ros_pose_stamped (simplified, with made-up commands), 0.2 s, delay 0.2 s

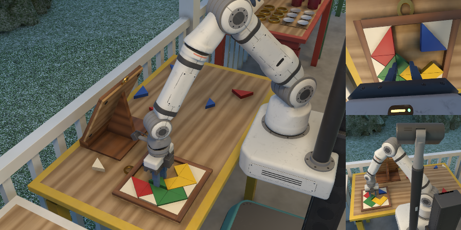R 379 358 42, 0 0 -100, -6 -100 0, 33. Base. Camera -35 1140 960, 34 -73 -60, -91 -42 -1
pose: {position: {x: 0.3790, y: 0.3582, z: 0.0424}, orientation: {x: -1.000, y: 0.029, z: 0.002, w: 0.000}}
gripper: {position: 0.0330}
base: {forward: 0.0000, left: 0.0000, turn_left: 0.000}

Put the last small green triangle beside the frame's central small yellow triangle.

pose: {position: {x: 0.3750, y: 0.3598, z: 0.0400}, orientation: {x: -1.000, y: 0.029, z: 0.002, w: 0.000}}
gripper: {position: 0.0290}
